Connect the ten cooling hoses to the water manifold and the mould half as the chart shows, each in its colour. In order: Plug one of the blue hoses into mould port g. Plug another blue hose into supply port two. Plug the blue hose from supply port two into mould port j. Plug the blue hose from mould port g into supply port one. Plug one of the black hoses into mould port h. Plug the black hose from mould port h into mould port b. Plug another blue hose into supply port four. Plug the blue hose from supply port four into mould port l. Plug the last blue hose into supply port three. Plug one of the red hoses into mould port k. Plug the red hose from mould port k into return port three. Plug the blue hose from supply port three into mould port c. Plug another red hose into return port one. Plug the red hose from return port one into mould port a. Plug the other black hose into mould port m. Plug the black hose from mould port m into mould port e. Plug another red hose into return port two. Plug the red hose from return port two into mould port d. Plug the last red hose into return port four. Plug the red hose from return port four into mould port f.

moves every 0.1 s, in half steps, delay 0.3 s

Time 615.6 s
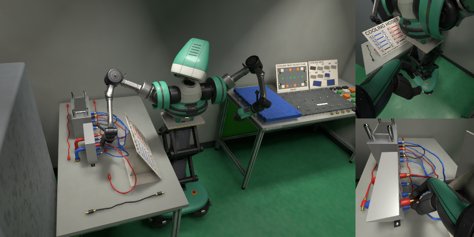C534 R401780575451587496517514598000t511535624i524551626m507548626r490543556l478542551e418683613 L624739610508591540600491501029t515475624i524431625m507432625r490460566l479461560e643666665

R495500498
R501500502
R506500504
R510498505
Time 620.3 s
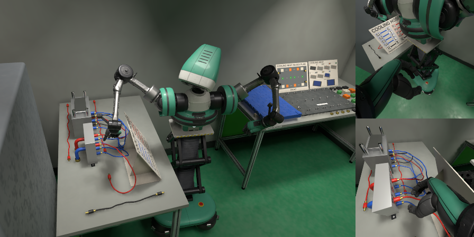C534 R413760565451587503530514594028t515525624i523568626m507569625r490540566l479539560e436674609 L634739567513591539599491487029t515475624i524431625m507432625r490460566l479461560e661666619

B543508474
B539507477
B534507479
B529506482
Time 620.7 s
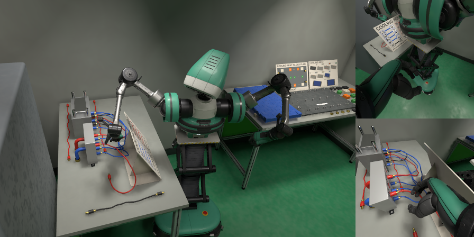C534 R417760558451587507538514591028t515525624i523568626m507569625r490540566l479539560e443674600 L637739542516591538597491479029t515475624i524431625m507432625r490460566l479461560e668666592

B523505486
B516503491
B509502495
hold
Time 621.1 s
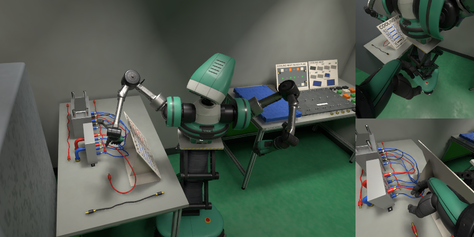C534 R419760553451587510543514589028t515525624i523568626m507569625r490540566l479539560e447674594 L638739525518591537596491474029t515475624i524431625m507432625r490460566l479461560e671666574

hold
hold
hold
hold
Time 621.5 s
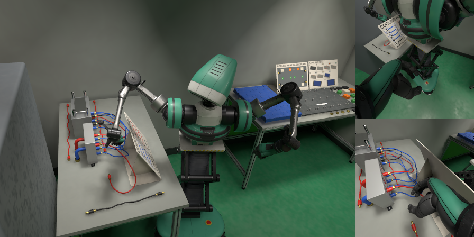C534 R419760553451587510543514589028t515525624i523568626m507569625r490540566l479539560e448674592 L638739524519591537596491473029t515475624i524431625m507432625r490460566l479461560e672666571

R503520485500504500500
R507542472497508500500
R509562458494512499500
R510574447490518500500
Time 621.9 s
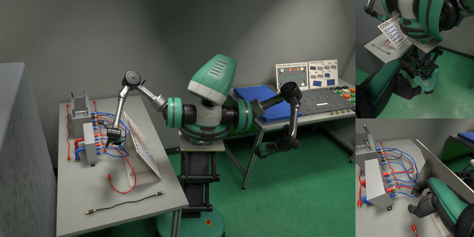C534 R419761552451587510544514589028t515525624i523568626m507569625r490540566l479539560e447675591 L638739523519591537596491473029t515475624i524431625m507432625r490460566l479461560e672666571

R512578440487524500500
R511578439486526501500
R511576439488522501500
R512574440490518500500
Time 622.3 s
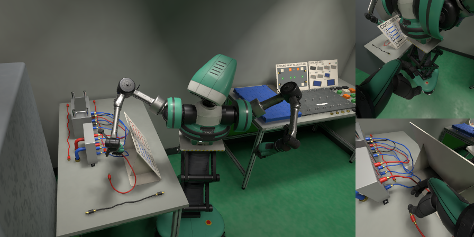C534 R421776542453588511555519581028t515525624i523568626m507569625r490540566l479539560e439685581 L638739524519591537596491474029t515475624i524431625m507432625r490460566l479461560e672666571

R510560450493512500500
R508544464494506502500
R504522482
R502506493
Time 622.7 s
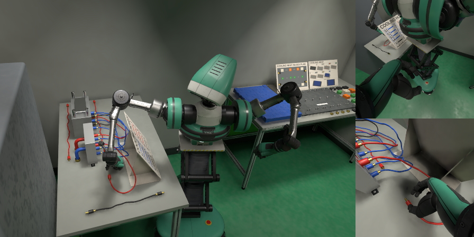C534 R423791530455588512566524571028t515525624i523568626m507569625r490540566l479539560e435699572 L638739523519591537596491474029t515475624i524431625m507432625r490460566l479461560e672666571

hold
hold
R497504502504508495500
R494508505508516491500
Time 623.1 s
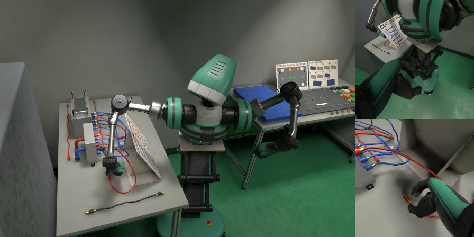C534 R424794527454588511566526570028t515525624i523568626m507569625r490540566l479539560e434702570 L638739524519591537596491474029t515475624i524431625m507432625r490460566l479461560e672666571

R491510504512524489500
R491512504512528486500
R489512506512530483500
R489514508512530483500
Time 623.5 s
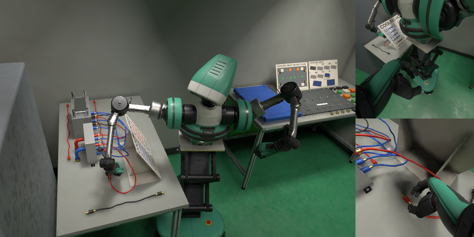C534 R423795528462590521576517563028t515525624i523568626m507569625r490540566l479539560e434705568 L638739523519591537596491474029t515475624i524431625m507432625r490460566l479461560e672666571

R489514508511530482500
R489516508511530482500
R489522508509528483500
R490528507506524485500
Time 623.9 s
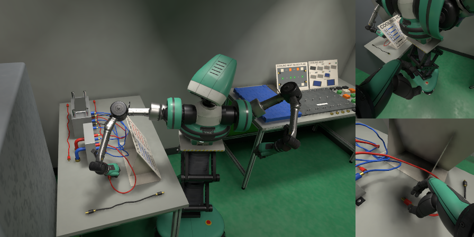C534 R421798530478592534588504548028t515525624i523568626m507569625r490540566l479539560e433712565 L638739524519591537596491474029t515475624i524431625m507432625r490460566l479461560e672666571

R494534505503514490500
R497534502502506496500
R500528500
R500518500
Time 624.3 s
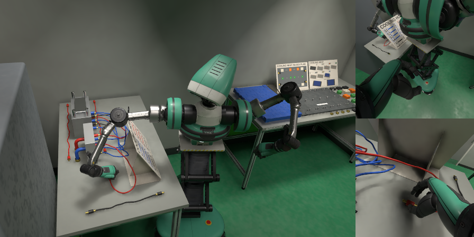C534 R420803532494591540594491532028t515525624i523568626m507569625r490540566l479539560e434720561 L638739523519591537596491474029t515475624i524431625m507432625r490460566l479461560e672666571

R500510500
hold
hold
hold
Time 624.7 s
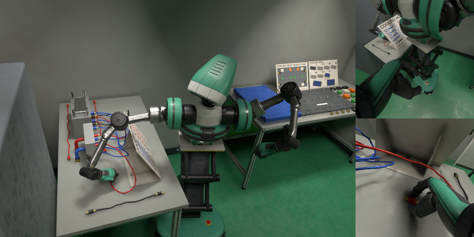C534 R420807532495591541594491532028t516526624i523568626m507569625r490540566l479539560e435723560 L638739523519591537596491474029t515475624i524431625m507432625r490460566l479461560e672666571

R500502503t499501500i500497500m500498500
Rt499503500i500494500m500495500
hold
R500502503t499504500i500494500m500495500
Ri500494500m500495500
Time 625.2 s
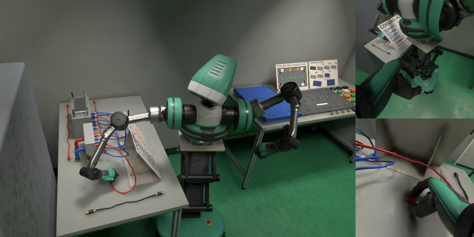C534 R420807532495591541594491532023t516527624i524564626m507566625r490540566l479539560e435723560 L638739523519591537596491474029t515475624i524431625m507432625r490460566l479461560e672666571

Rt499503500i500494499
Rt499499500i500499499m500495500
Rm500495500
Rm500495500
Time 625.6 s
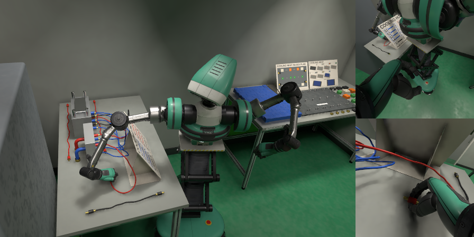C534 R420807532495591541594491532016t515529624i524559626m507561625r490540566l479539560e435723560 L638739524519591537596491474029t515475624i524431625m507432625r490460566l479461560e672666571

Rt500508499i499496500m499498499r500500499
R498502501t501516496i499493498m499496497r500500497l501500497
Rt502521494i499491497m499493496
Rt502518494r500500497
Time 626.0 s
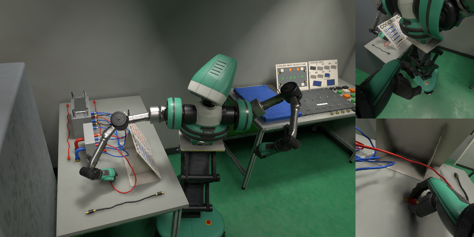C534 R420807532495591541594491532016t515528624i523559625m507559626r490540566l479539560e435723560 L638739524519591537596491474029t515475624i524431625m507432625r490460566l479461560e672666571

R500500500t502518494i498491497m499491497r500500497l501500497
hold
Ri498490497r500500497
Rr500501497l500500498
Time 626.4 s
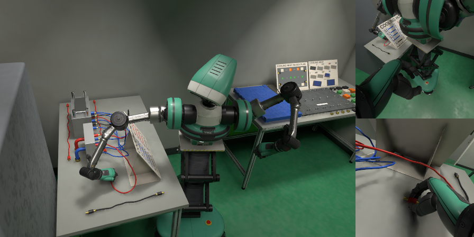C534 R420807532495591541594491532013t515531624i524558625m506559625r490540562l479539556e435723560 L638739524519591537596491474029t515475624i524431625m507432625r490460566l479461560e672666571

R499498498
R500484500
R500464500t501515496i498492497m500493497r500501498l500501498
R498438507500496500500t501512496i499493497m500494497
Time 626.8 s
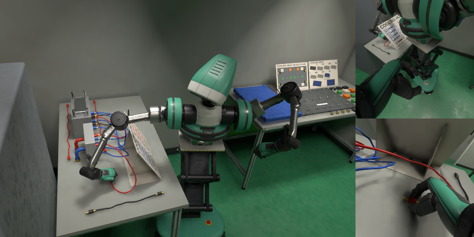C534 R420807532495591541594491532013t515531624i524558626m506559625r490540559l479539553e435723560 L638739524519591537596491474029t515475624i524431625m507432625r490460566l479461560e672666571

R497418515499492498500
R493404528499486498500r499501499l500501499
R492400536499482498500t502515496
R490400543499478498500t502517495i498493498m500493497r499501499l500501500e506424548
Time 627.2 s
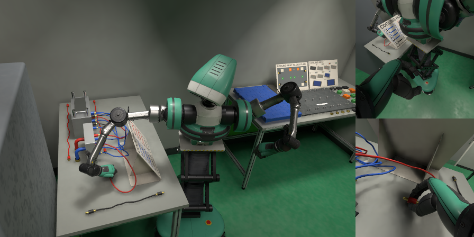C534 R420796533494591540593491535013t515530624i524557625m506559625r490541557l479540551e433714564 L638739523519591537596491473029t515475624i524431625m507432625r490460566l479461560e672666571

R489404548499476496500t502519494i498492497m500492496r500501499l500501500
R486420564503474490500i498491497e517428539
R481438577508470487500m499492496e524422522
R479464584511470482500e526430501
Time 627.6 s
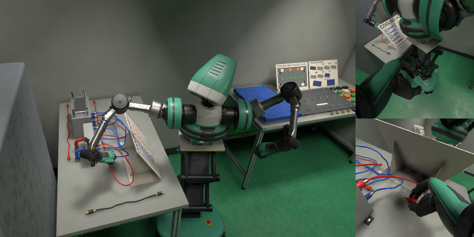C534 R417774543488592537586491551012t515530624i524557625m507559625r490543556l478542551e435697574 L638739524519591537596491473029t515475624i524431625m507432625r490460566l479461560e672666571

R477484585513470480500e523444487
R476496584515470481500e520456477
R476498584517470482500e517466482
R477500585517470482500
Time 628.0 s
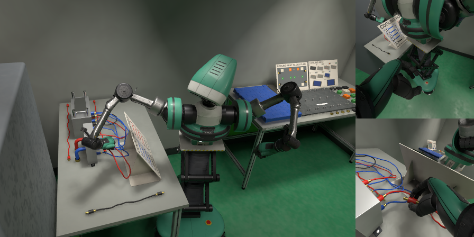C534 R414767559490591540573479565012t515531624i524557625m506559625r490543556l478542551e440683575 L638739524519591537596491473029t515475624i524431625m507432625r490460566l479461560e672666571

R478500587517470482500
R479500594515468486500
R476498601511466492500
R477498603500466497500
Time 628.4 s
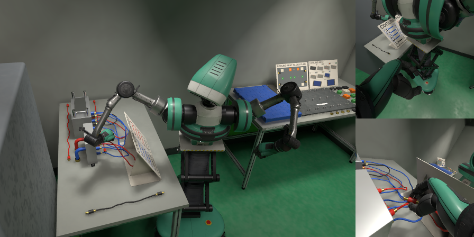C534 R409767579492587549551461577012t515531624i524557625m506559625r490543556l478542551e443677573 L638739523519591537596491474029t515475624i524431625m507432625r490460566l479461560e672666571

R479498601491466502500
R479498599482468503500
R481498595478470504500e546452550
R482498592475470504500e548458556
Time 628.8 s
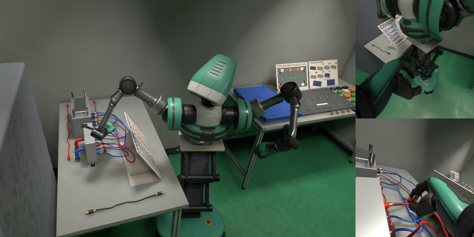C534 R404767600482587545530461587012t515531624i524557625m506559625r490543556l478542551e448670577 L638739523519591537596491474029t515475624i524431625m507432625r490460566l479461560e672666571

R481500590474470502500e545464543
R481500590473470501500e533466487
R481500590474470499500e517476459
R479504589479470499500e499494466
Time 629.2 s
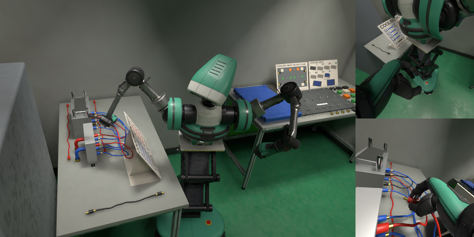C534 R400767616473592527513475596012t515531624i524557625m506559625r490543556l478542551e457661586 L638739524519591537596491474029t515475624i524431625m507432625r490460566l479461560e672666571

R477512585483468498500e481516482
R477520583488464497500e469530499
R481528577492464496500e477530540
R486530561494470495500
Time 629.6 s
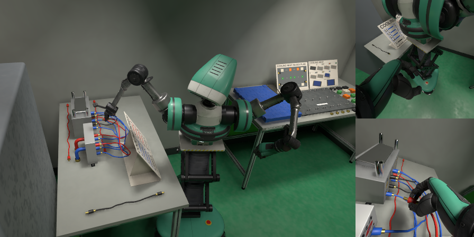C534 R396769633471595507491490599012t515531624i524557625m506559625r490543556l478542551e458660580 L638739523519591537596491473029t515475624i524431625m507432625r490460566l479461560e672666571

R490526543498478497500
R495514524500488500500
hold
Rt500512497i499493497m500495498
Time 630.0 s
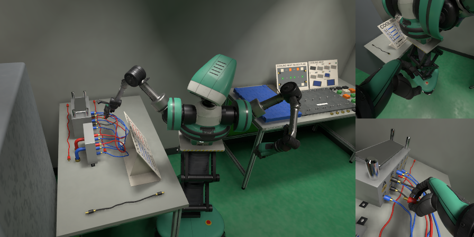C534 R393774646474596496470496595012t516530624i524557625m506559625r490543556l478542551e456664591 L637739524519591537596491474029t515475624i524431625m507432625r490460566l479461560e672666571

hold
hold
hold
hold
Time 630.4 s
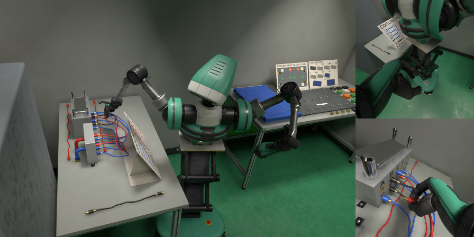C534 R393775647473596496468495595013t515530624i524557625m506559625r490543556l478542551e457665594 L638739523519591537596491474029t515475624i524431625m507432625r490460566l479461560e672666571

R500502500
hold
hold
hold
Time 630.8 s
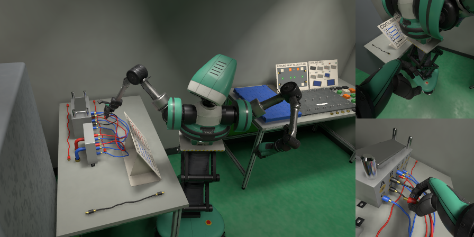C534 R393775647473596496468495595013t515530624i524557625m506559625r490543556l478542551e456665595 L638739524519591537596491474029t515475624i524431625m507432625r490460566l479461560e672666571

R500498500
R497500500500500503500
R485504497496500508500e505504519
R471506492494498515500e508510537
R458510487493498520500e512518556
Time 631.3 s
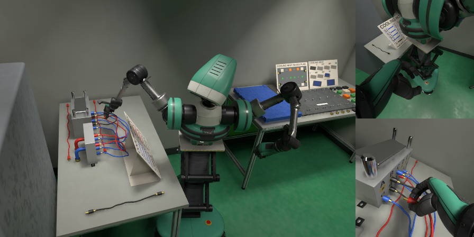C534 R392776647472596496468495595013t515530624i524556625m506559625r490543556l478542551e457665595 L638739523519591537596491474029t515475624i524431625m507432625r490460566l479461560e672666571

R449514486492498526500e511528564
R451512485493498523500
R458508487493498518500t500515496i498493498
R467504490t500513496i498494498
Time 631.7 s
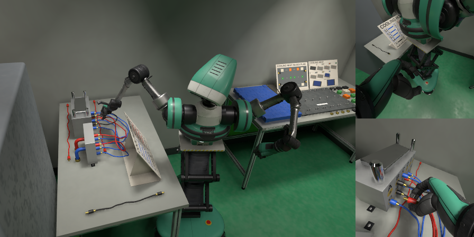C534 R384777645460591491468495595013t515530624i524556625m506559625r490543556l478542551e458669605 L638739524519591537596491474029t515475624i524431625m507432625r490460566l479461560e672666571

R476500491
R484498492501500502500
R492498496
R496500498
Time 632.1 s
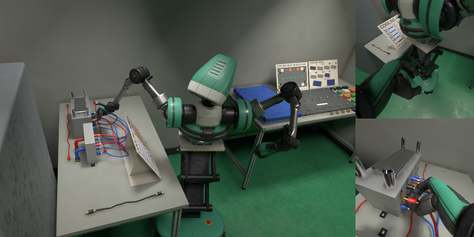C534 R377778642453588488468496595012t515530624i523557625m506559625r490543556l478542551e457673608 L638739524519591537596491474029t515475624i524431625m507432625r490460566l479461560e672666571

hold
R500500500
hold
R499500498t501515495i499492497m500494497
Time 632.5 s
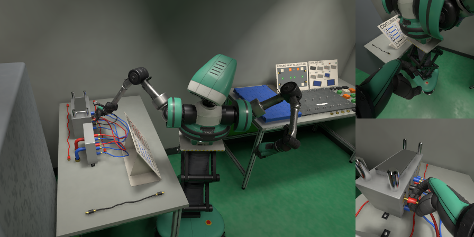C534 R376778642452587489468495595012t515530624i523557625m506559625r490543556l478542551e457673608 L638739524519591537596491474029t515475624i524431625m507432625r490460566l479461560e672666571

R495500496500504500500t501517495i499491497m500493497
R489500496500508500500t501518495
R486500495500510500500t502519494i498491496m499492496
R485502494t503522493i498490496m499491496
Rt505524492i498490496m499489495
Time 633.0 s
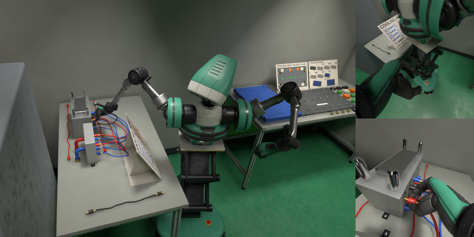C534 R375778642452587490470495595012t515530624i524556625m507559625r490543556l478542551e455673606 L638739524519591537596491473029t515475624i524431625m507432625r490460566l479461560e672666571

R492502496500498500500t506525491i498490496
Ri498489496
hold
hold
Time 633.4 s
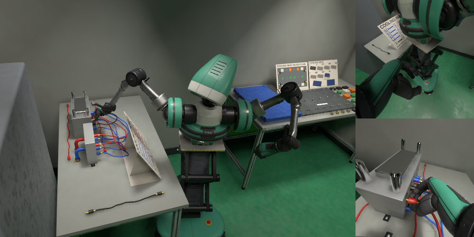C534 R374778641452587491473495596011t513531624i523555624m506559625r490543556l478542551e453673603 L638739523519591537596491473029t515475624i524431625m507432625r490460566l479461560e672666571

hold
R497502500t504518495i498492497m500492496
R500502500t501505499i499498499m500497499
R503504500497506500500t500499500i500501500m500501500
R506504501493514498500t500499500i500501500m500502500
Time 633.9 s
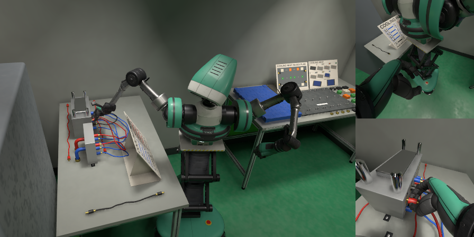C534 R374778641452587491473495596012t514530624i523556625m507559625r490543556l478542551e454673604 L638739524519591537596491474029t515475624i524431625m507432625r490460566l479461560e672666571

R510504503490522497500t500499500i500502500m500502500
R514504505488528497500t500499500i500502500m500502500
R518504507488532497500t500496499i500508500m500505500r500499502l500499501
R516502508489532498500i500508500r500499504l500498504e470510425
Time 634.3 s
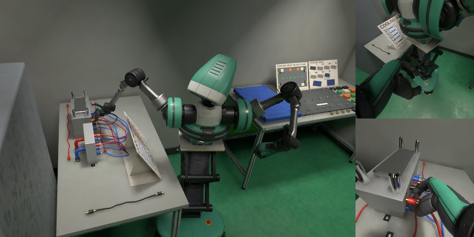C534 R375779641452587492481499598016t514528625i524557625m507561625r490543556l478542551e452673599 L638739524519591537596491474029t515475624i524431625m507432625r490460566l479461560e672666571

R515502506487530500500t501498500l501497504e480508447
R514504505487528500500t501500500r500499506l501499505e497502492
R512502503490524500500t501502501r500500504
R511504504492520499500t501502500r500500503l500500503
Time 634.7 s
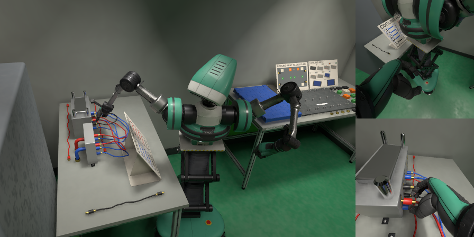C534 R378780643451587494503508600026t514524624i524566625m507566625r490542559l478540554e446674587 L638739523519591537596491474029t515475624i524431625m507432625r490460566l479461560e672666571

R507502502r500500502
Rt501502500r500500502l500500502
R500500500500500500500
Rr500499501l501500501
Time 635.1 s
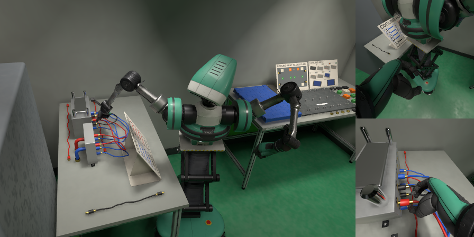C534 R380780643451587496516514598025t515525624i524566625m507566625r490541564l478539558e448673591 L638739524519591537596491474029t515475624i524431625m507432625r490460566l479461560e672666571

Rt500503500i500499501m500497500r500499501
Rt500506500i500496501m500495500
Rm500495500
Rt500506500i500493500m500494500
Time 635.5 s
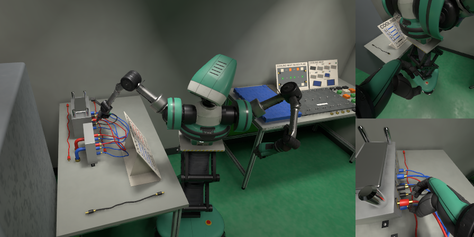C534 R380780643451587496516514598024t515527625i524566625m507565625r490540565l479539559e448673591 L638739523519591537596491474029t515475624i524431625m507432625r490460566l479461560e672666571

Rt501501500i500493500m500494500
Ri500493499m500494499
Ri500493499m500494499
Ri500493500m500494500
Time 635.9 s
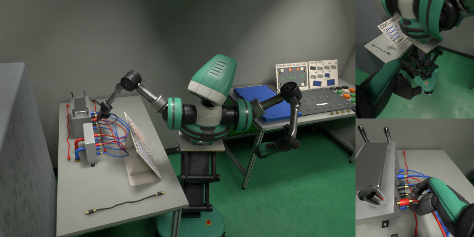C534 R380780643451587496516514598013t514531625i524559626m507558626r490540566l479539559e448673591 L638739523519591537596491474029t515475624i524431625m507432625r490460566l479461560e672666571

hold
Ri500494498m499494499
R499500498t501505499m499495499
Rt501511498i499497499m499496498
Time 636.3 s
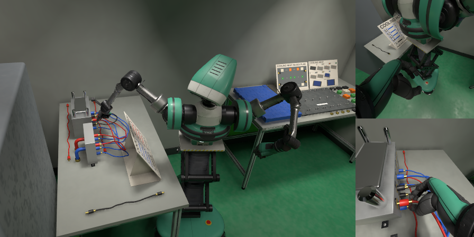C534 R380780644451587496516514598009t514528625i524552626m507553626r490540566l479539559e448673591 L638739524519591537596491473029t515475624i524431625m507432625r490460566l479461560e672666571

Rt502517496i498496499m499494497r500500497l500500498
Rt502522494i498494498m499492496
Ri498492497r500500497l501500497
R492502496r500500497
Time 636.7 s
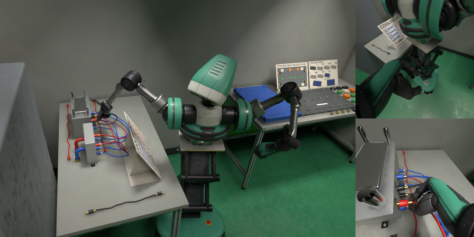C534 R380780643451587496516514598006t514529625i523549625m506552626r490540564l479539558e448673591 L638739524519591537596491474029t515475624i524431625m507432625r490460566l479461560e672666571

R486502491m500491496l501501498
R482502489t503518495r500500497l500500498
R476504488t503519494l500500498
R475504487r500501497l500500498
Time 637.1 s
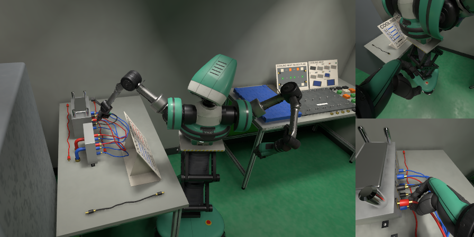C534 R380780643451587496517514598004t513531625i524548625m506552626r490540561l479539556e448674592 L638739524519591537596491473029t515475624i524431625m507432625r490460566l479461560e672666571

R473506485l500501498
R475504484r500501498l500501498
R478502484
R477500487r499501498l500501499
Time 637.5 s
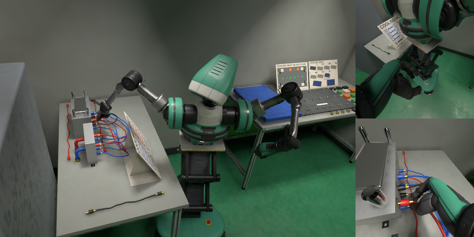C534 R379780643451587497517513598003t512531625i524548625m507552626r490541558l479540553e448674592 L639739524518591536596491473029t515475624i524431625m507432625r490460566l479461560e672666571

R476500491
R475504494
R475508494
R477508490
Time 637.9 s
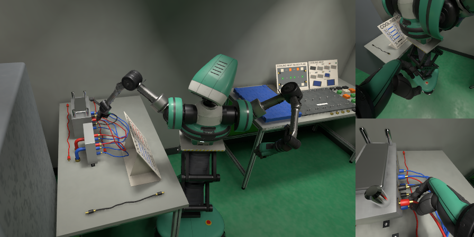C534 R379779643451587497517513598003t512532625i524548625m507552625r490542556l478541552e448674592 L639739524518591537596491473029t515475624i524431625m507432625r490460566l479461560e672666571

R483506488
R485506486
hold
hold
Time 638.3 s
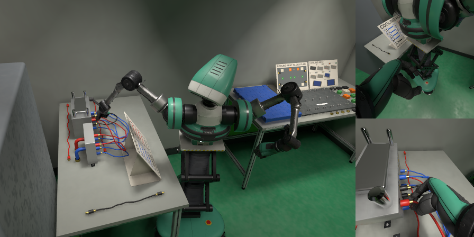C534 R378779643451587496517513598003t512532625i525548625m507552626r490542556l478541552e448674593 L638739524518591537596491474029t515475624i524431625m507432625r490460566l479461560e672666571

R491506492
R499506496
R502506499
R506504501
hold
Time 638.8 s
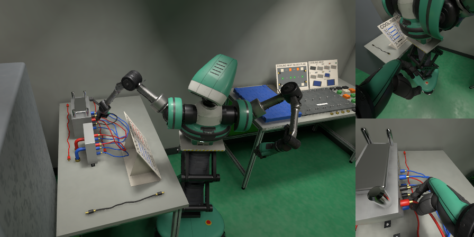C534 R378779643451587496517514598003t512532625i525548625m507552626r490542556l478541552e448674592 L638739524518591537596491474029t515475624i524431625m507432625r490460566l479461560e672666571

hold
hold
Rt504517495i497495498m499493496r500501500
Rt503508498i499504501m500502499r500500503l500500501
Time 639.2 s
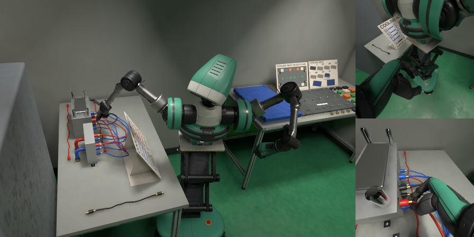C534 R379780643451587496516514598003t513531625i524548625m507552626r490542556l478541552e448673591 L638739524519591537596491474029t515475624i524431625m507432625r490460566l479461560e672666571

Rt502498499i500516501m500513500r500498508l501498506
Rt502494499i501518501m500515499l500498504
Rt501493500i500514498m499514500r500499503
R501500502i499510499m500507500r500500502l500500502
Rt500498500i499504499m500502500r500500502l501501503
Ri500502500l501500502
